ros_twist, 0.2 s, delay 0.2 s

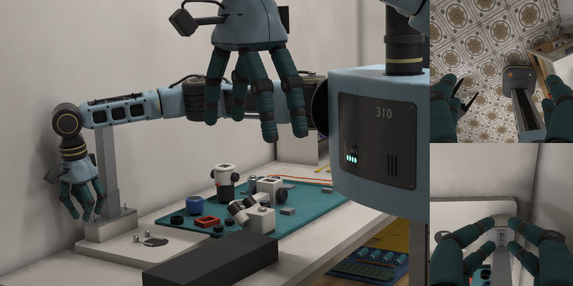R 447 -607 100, -13 -6 -99, 45 -90 0, 16, tips 19 -16 131, 19 16 131, -19 16 131, -19 -16 131. L 494 237 430, 0 0 -100, 0 -100 0, 112, tips 19 66 131, 19 -66 131, -19 -66 131, -19 66 131. Base. Camera 887 901 567, -45 -87 -20, -88 47 -5

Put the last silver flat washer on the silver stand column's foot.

right_twist: {linear: {x: 0.002, y: -0.002, z: -0.002}, angular: {x: 0.00, y: 0.00, z: 0.00}}
right_gripper: {position: 0.016}
right_thumb: {thumb_x: 0.000, thumb_y: 0.000, thumb_z: 0.000}
right_index: {index_x: 0.000, index_y: 0.000, index_z: 0.000}
right_middle: {middle_x: 0.000, middle_y: 0.000, middle_z: 0.000}
right_ring: {ring_x: 0.000, ring_y: 0.000, ring_z: 0.000}
left_twist: {linear: {x: 0.000, y: 0.000, z: 0.000}, angular: {x: 0.00, y: 0.00, z: 0.00}}
left_gripper: {position: 0.112}
left_thumb: {thumb_x: 0.000, thumb_y: 0.000, thumb_z: 0.000}
left_index: {index_x: 0.000, index_y: 0.000, index_z: 0.000}
left_middle: {middle_x: 0.000, middle_y: 0.000, middle_z: 0.000}
left_ring: {ring_x: 0.000, ring_y: 0.000, ring_z: 0.000}
cmd_vel: {linear: {x: 0.000, y: 0.000}, angular: {z: 0.00}}
